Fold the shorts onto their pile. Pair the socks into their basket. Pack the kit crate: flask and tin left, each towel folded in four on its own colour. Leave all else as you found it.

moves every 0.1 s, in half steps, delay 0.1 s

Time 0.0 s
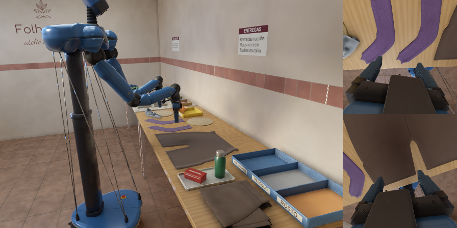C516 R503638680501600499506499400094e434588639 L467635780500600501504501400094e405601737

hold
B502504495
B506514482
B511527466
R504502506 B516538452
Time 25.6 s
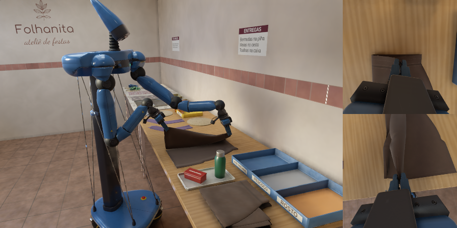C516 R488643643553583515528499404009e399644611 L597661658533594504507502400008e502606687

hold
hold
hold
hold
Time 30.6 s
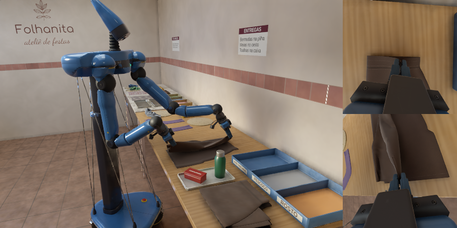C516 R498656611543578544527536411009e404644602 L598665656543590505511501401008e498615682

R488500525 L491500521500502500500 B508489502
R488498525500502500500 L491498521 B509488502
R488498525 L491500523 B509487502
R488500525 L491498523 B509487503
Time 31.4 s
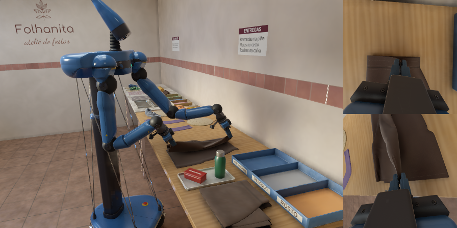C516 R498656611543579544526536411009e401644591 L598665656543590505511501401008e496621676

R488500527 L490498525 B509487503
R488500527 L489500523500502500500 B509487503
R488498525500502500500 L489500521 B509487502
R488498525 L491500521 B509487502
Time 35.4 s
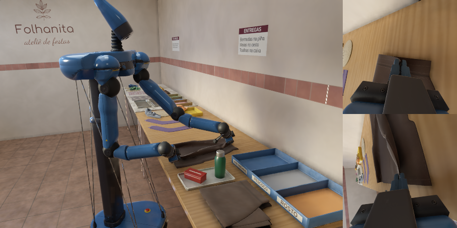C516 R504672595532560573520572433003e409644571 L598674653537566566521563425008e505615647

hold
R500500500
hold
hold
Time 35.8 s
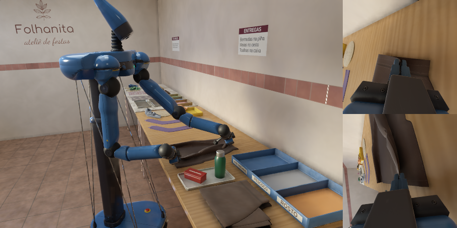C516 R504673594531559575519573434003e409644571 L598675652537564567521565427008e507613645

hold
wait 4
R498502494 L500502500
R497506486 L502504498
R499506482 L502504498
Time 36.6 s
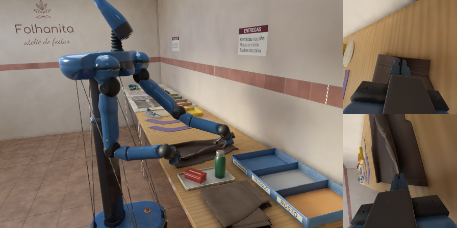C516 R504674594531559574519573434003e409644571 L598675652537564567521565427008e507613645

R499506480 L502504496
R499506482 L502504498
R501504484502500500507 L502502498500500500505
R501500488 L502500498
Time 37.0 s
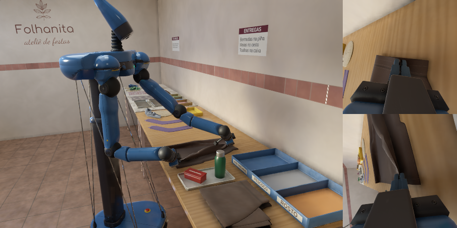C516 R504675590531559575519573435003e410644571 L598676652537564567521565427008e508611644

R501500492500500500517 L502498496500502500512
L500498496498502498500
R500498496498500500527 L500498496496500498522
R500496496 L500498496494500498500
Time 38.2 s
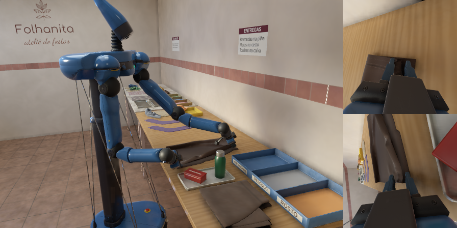C516 R506674582531559575519573435030e415644570 L600674643543571556523552418030e505615645

R501490488500500500505 L504496476488500495505
R498486494496500500500 L499492480488500497500
R498482498492500497504 L495486484488500501504
R496480502486500495500 L495480486488498501500
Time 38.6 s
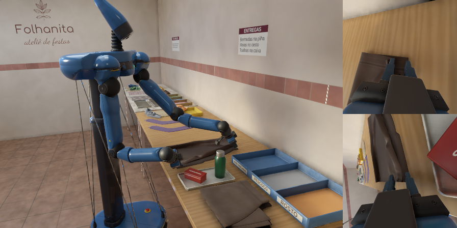C516 R506671579532560573520572433035e416644569 L601673638544575549525543413033e504616645

R496476504482500493500 L495476488486498501500
R496470502477502491500 L493474490486498501500
R498466500475502490504 L493472490488498501504
R498468500475502490500 L493470490490498501500
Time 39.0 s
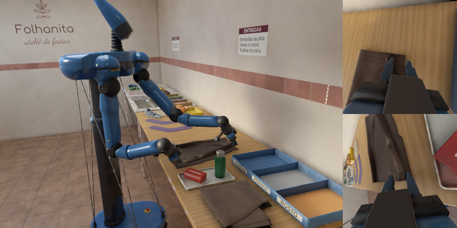C516 R506665580536569563523559423034e413644570 L599667635543580542526534409034e502618646

R498472500477502491506 L493472492490498501506
R498476500478500493500 L492476494492498501500
R498482500482500495500 L492482497494498502500
R500490500490500495500 L496490500
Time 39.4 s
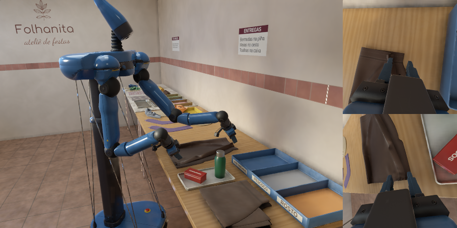C516 R505659579541576550526543413040e410644571 L598661633542583537527528408040e501619647

R500496500498500498500
hold
hold
hold
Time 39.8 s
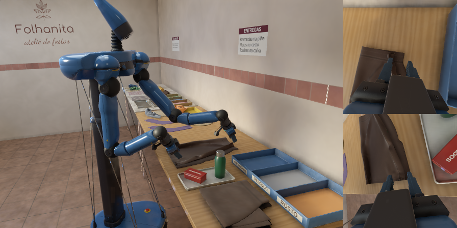C516 R505659579542577548526541412040e410644571 L597661633541584536527527408040e501619647

hold
B500499503
B501496513
B501491526
B502487539
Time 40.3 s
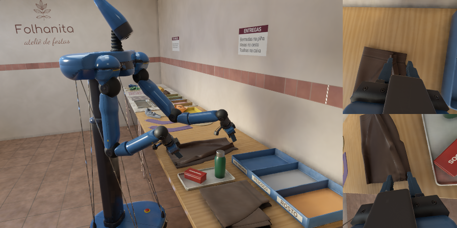C516 R506659581541577549528541413040e411644570 L597661637540583538530527408040e501619648

B503483550
B504480560
B504478567
B505477571
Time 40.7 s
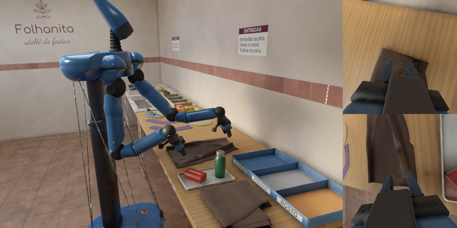C516 R512659589532577555542541419040e419644564 L592661660534583544544527414040e496619654

L500500500 B505477573
B504477572
B504478568
B504480561
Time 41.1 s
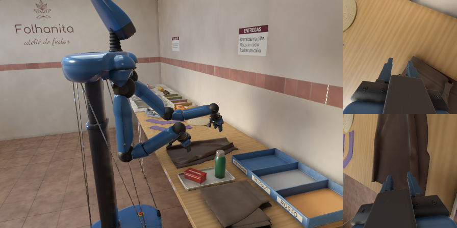C516 R517659602519577561559541430040e432644557 L580661688523584550562527426040e488619661

B503483552
B502487541
B502491528
B501496514
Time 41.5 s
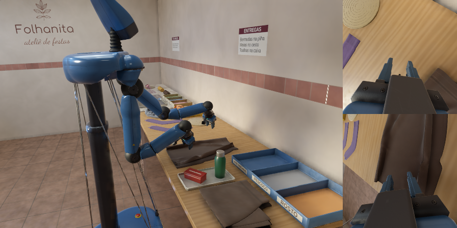C516 R520659611510577563569541440040e443644553 L569661706515583553572527436040e481619666

hold
hold
hold
hold
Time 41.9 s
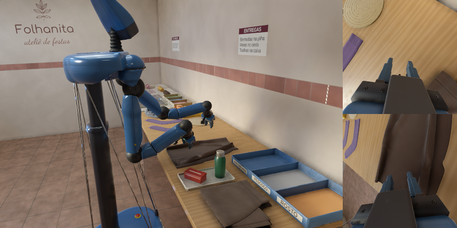C516 R520659612509577563569541441040e444644553 L568661708515584553573527437040e480619667

hold
R504500500498498498505 L498500496500506502503
R506500502496494498500 L495500492500510504505
R506500504494492498500 L491500489500514504500
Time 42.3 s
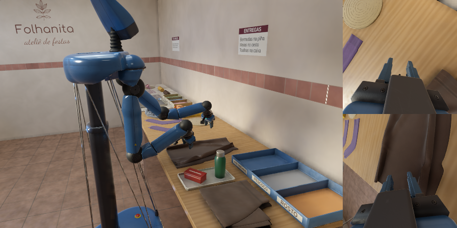C516 R520659612509577563570540441040e445644553 L567661707515584552571528435040e479619666

R508500504494492496508 L491498487500516504503
R510502505494490496500 L489500485500518506500
R512502503492488496500 L489500483500522506503
R514500503492488496500 L491502481499524508500
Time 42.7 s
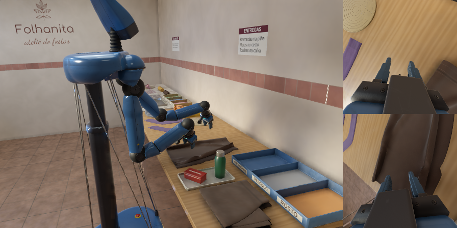C516 R522659613507580560576535445048e449644554 L565661704519585550560530426051e476623665

R514502503492488496505 L491502479501524508500
R516504503490486493500 L488502475501526508500
R516502505488486493500 L486504473499528510505
R518500505488486493500 L486502475499530510500
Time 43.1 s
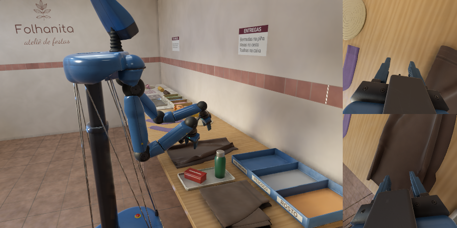C516 R525660614504584555582528451053e454644556 L562661699523586546543534416056e471626664

R520502503488484493505 L485502477499530510500
R520502505489484491500 L486502475499530510500
R520502507488482493503 L486502473499532510505
R518502505488482493500 L484500473499534510500
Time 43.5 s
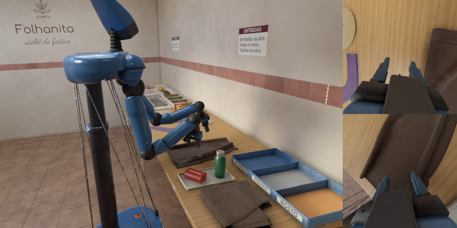C516 R529661615503588547589519459061e461643559 L559662693527588540519536409061e467629663

R518500505489484491500 L482500473499534512503
R518502505489482491500 L482500471499534512500
R518504505489482491505 L482500471499534510500
R520502505487482491500 L484500471499536510500
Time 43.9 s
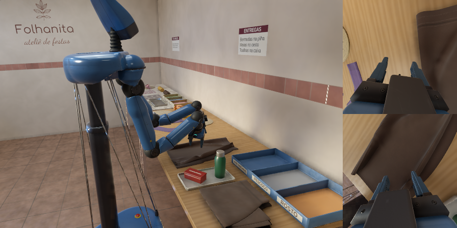C516 R534661616502592540595510471066e467642563 L555662687529590532491536407064e463632662

R520500505486482493500 L482502469499536512505
R520502505488482493500 L484502471501536512500
R520502505489482491505 L486502473499534512500
R520502505487482491500 L484502473499534512500
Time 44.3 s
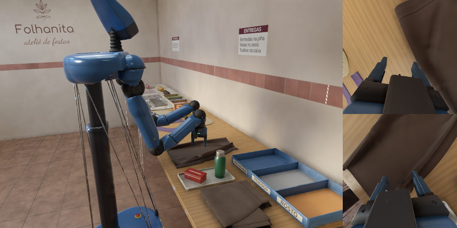C516 R538662617503595531599502484071e472641566 L551662681529593524463534414069e460634661

R520502507487482491503 L482500475499534510505
R520500507489482491500 L482500473499534510500
R518500505488484493500 L482502473499534512503
R518502503488484493500 L484502473499532510500
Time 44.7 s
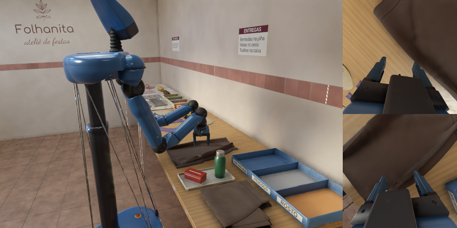C516 R542662619505597522600495498074e477639570 L547663675526595516439530427077e458635661

R518504505488484493505 L486504473499530510500
R516502505491484491500 L486502473499530510500
R516502503491486491503 L484500475499528510505
R516500503490488493500 L485502477499526508500
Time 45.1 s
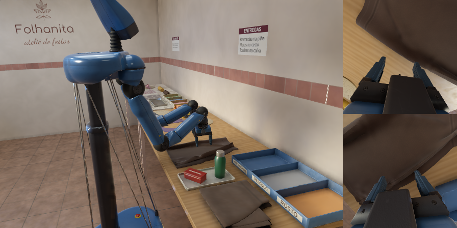C516 R546663619508599515599490511082e479637573 L544663669522597510421524443082e458635660

R514500505490488495500 L487502479499524508503
R514502505492488496500 L489502483499524508500
R514502503492488496505 L491502483499522508500
R512500503492490496500 L491500485500520506500
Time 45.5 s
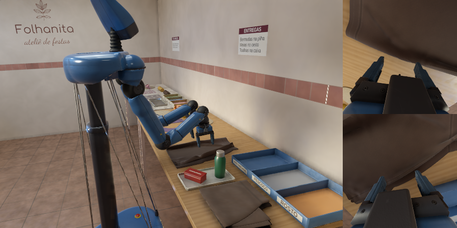C516 R549664620511599509597487521087e482636575 L541664665518598506411519459085e457635659

R510502503494490496503 L491498487500518504505
R508502503496492496500 L491500487500514504500
R506500502496494496500 L495500490502510504500
R504498502 L498500494500506502500
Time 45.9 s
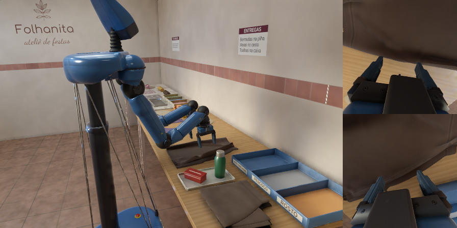C516 R552664621514599506595485528090e483635577 L539664662515599504406515471090e457635658

L500500498500502502500
R500500500
L500500500500500500500
hold
L498498500
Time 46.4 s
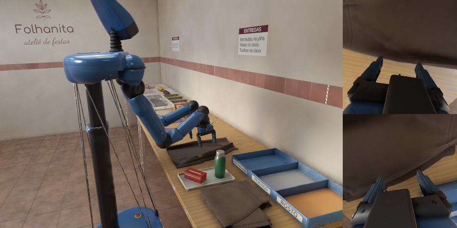C516 R552664621514599505595485529090e483635577 L539664662514599504405514473090e458635658

R500504498500500502500 L498502500500500502500
R500512498498500506500 L500512496498500504500
R500522498497500508500 L503522492497500508500
R498530498497500510500 L501528490497500510500
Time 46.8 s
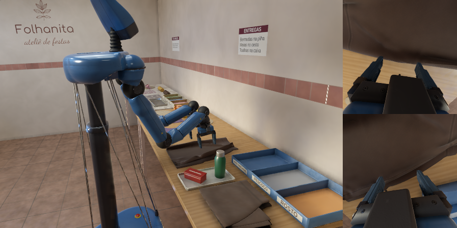C516 R552665621512599504595487529090e483635577 L539665662512599504405513473090e458635658

R498532498497500510500 L499532490497500512500
R498532500497500510500 L499534492497500512500
R498530498497500510500 L498530494497500508500
R500526498497500508500 L498526496498500506500
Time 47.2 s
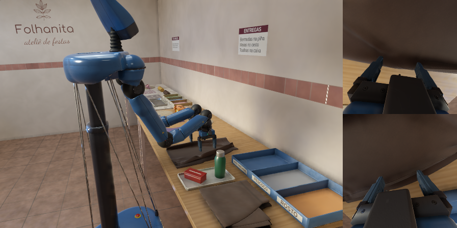C516 R552672621504600502596495529090e485634578 L539672660504600502404504473090e461633658

R498520498 L498524498498500504500
R498518498 L498520500
R498518498 L498516500
R500516498 L500514500
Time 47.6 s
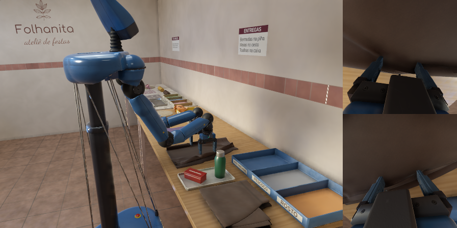C516 R551678620501600501596499529090e486634578 L539677659500600500404501472090e461633658

R500514500 L500514500
R500514500 L498512500
R498510500 L498510500
R498506498 L500508500
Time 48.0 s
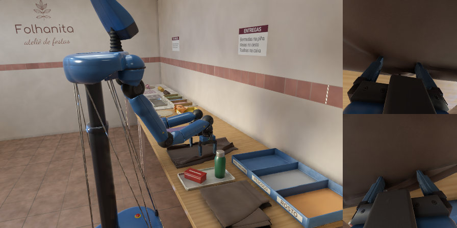C516 R551681620501600501596499529090e485634577 L539680659501600500404501472090e461633658

R498506500
hold
hold
R498504498500500502490 L500506502500500500490
R498504498500500502490 L498506500500500500490
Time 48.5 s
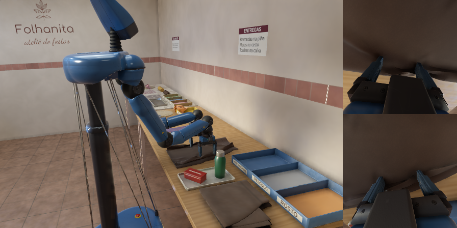C516 R551681620501600501596498529090e485634577 L539681659501600500404501472090e461633658

R498506500500500500490 L498506500500500500490
hold
hold
hold
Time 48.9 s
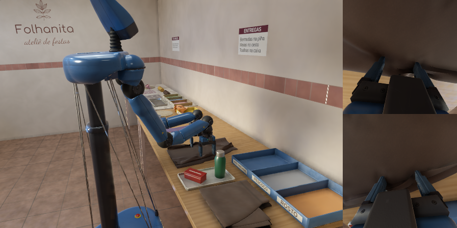C516 R551681620501600502596498529081e485634577 L539681659501600500404501472080e461633658

R500504500498500502493 L500506502500500500493
hold
R500506500
L500506500
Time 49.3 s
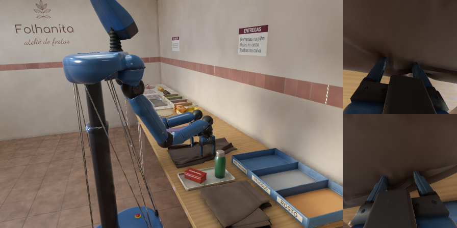C516 R551681620501600501596499529074e485634577 L539681659501600500404501472074e460633658

R500504500500500500490 L500506500500500502492
R500506500500500500490
R500506498500500502503
hold
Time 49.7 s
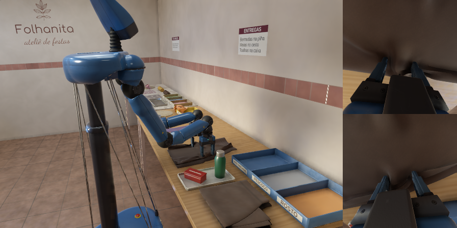C516 R551682620501600501596498529065e485634577 L539681659500600500404500472066e461633658

hold
R500504500500500500490 L500506500500500500492
R500506500500500500490
R500506500500500500490
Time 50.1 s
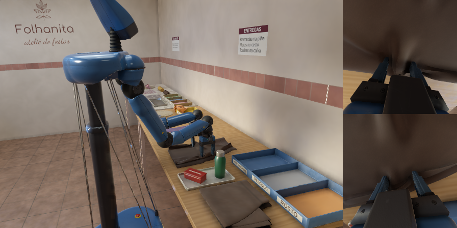C516 R551682620501600501596498529067e485634577 L539681659501600500404501472059e461633658

hold
hold
hold
R500506500500500502493 L500506502500500500492
hold
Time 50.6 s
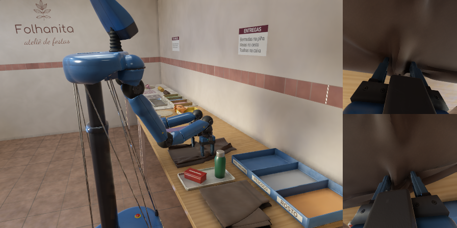C516 R551681620501600502596498529058e485634577 L539681659501600500404501472059e461633658

hold
hold
hold
hold
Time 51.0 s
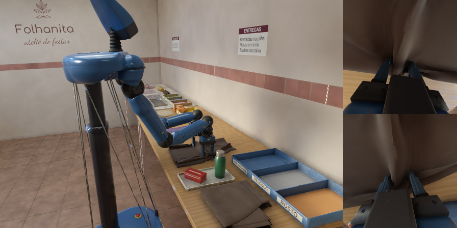C516 R551681620501600502596499529052e485634577 L539681659501600500404501472052e461633658

R500506498498500500490 L500506500500500500492
R500506500498500500490
R498506500
hold
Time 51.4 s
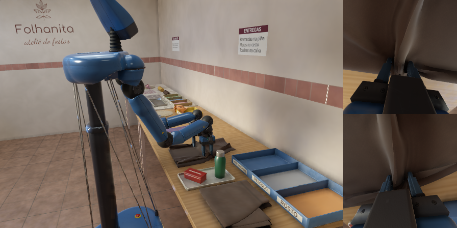C516 R551681620502600501596498529042e485634577 L539681659501600500404501472044e460633658

R500506500500500502503
R500506500500500502494 L500506500500500500490
L502506500500500500490
hold
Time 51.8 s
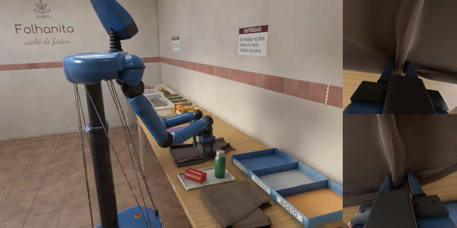C516 R551681620501600501596499529045e485634577 L539680659501600500404501472035e460633658

hold
hold
hold
R500506500500500500490 L500506500500500500494
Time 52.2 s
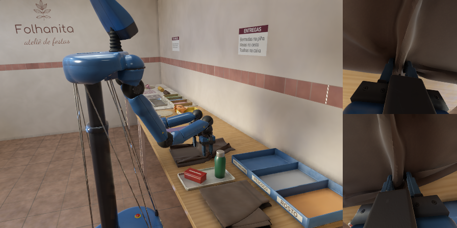C516 R551681620501600501596499529037e485634577 L539681659501600500404501472035e461633658

R500506500500500500490
hold
R498506498500500502493 L500508500500500502490
L500508500500500502490
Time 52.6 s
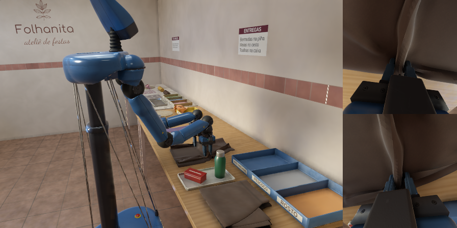C516 R551681620501600501596498529028e485634577 L539680659501600500404501472024e461633658

R500506500
hold
hold
hold
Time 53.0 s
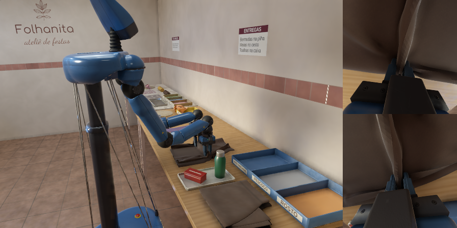C516 R551681620501600501596499529022e485634577 L539680659501600500404501472022e461633658

R500506500500500500490 L500508500500502500490
R500506500500500500490 L500508500500502500490
R498506498498500502492 L500508500500500500490
R500506498498500502492
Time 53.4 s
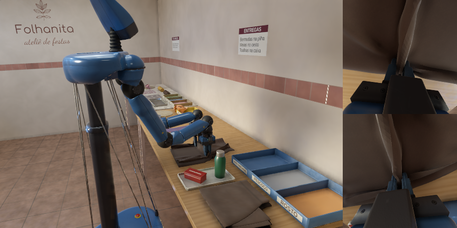C516 R551681620502600502596498529012e485634577 L539680659501600500404501473022e461633658

R500508500500500502503 L500508502500500500494
hold
hold
R500508500500500500496 L500510500500500502491
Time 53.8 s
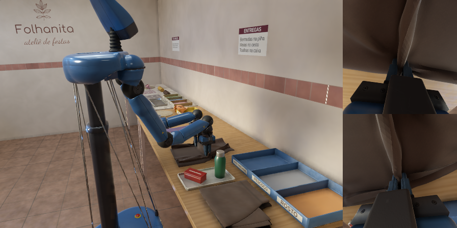C516 R551681620501600501596498529012e485634577 L539680659501600500404501472017e461633658

hold
hold
hold
hold
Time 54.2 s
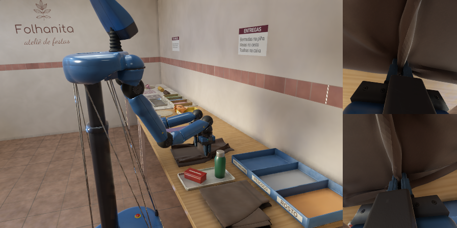C516 R551681620502600502596498529012e485634577 L539680659501600501404501472016e461633658

hold
R500506500500500502494 L500510502500500500492
hold
R500508500500500502494
R500506500500500502494
R500506500500500502495
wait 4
R500504500 L500506500
R500492500e498486500 L500494500e498486500
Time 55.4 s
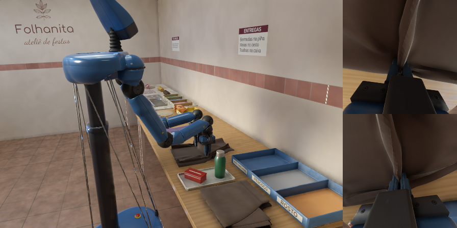C516 R551681620501600502596499529010e485634577 L539680659501600501404501472015e461633658

R500476500e498468500 L500478502e498468500
R500458500e500458500 L500460502500500500493e500458500
R498446498e500458500 L498446500500500500495e502458500
R498450498e500460500 L498450498500500500495e502458500
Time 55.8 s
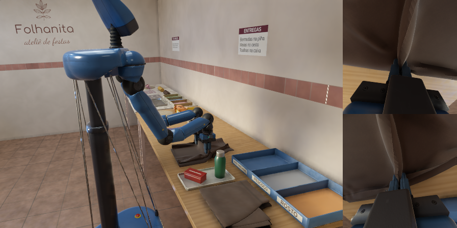C516 R551676620500600502596499529009e485628577 L539675659501600501404501472011e461628658

R500458500e500460500 L500458500500500500495e502458500
R500464500e500460500 L500462500500500500495e500460500
R500462500e500460500 L500460500e500460500
R500460500e500460500 L500460500e500460500
